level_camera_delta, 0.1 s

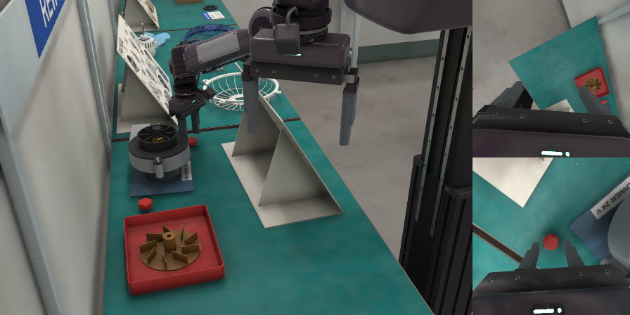R -162 691 1339, 1 100 -1, -53 0 -85, 46. L 67 305 596, 0 100 0, -94 0 34, 110. Base. Camera 1514, -2 50 86, 100 4 0

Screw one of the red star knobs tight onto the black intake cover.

R500520501500500500500 L500500500
